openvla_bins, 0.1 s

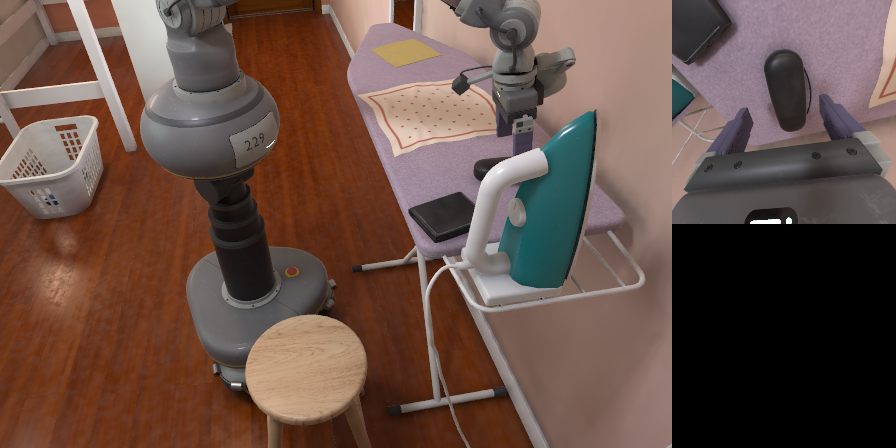R 326 -148 896, 21 74 64, -2 -65 76, 94. Camera 1449, -5 -76 -65

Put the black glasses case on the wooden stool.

129 129 130 128 128 128 255
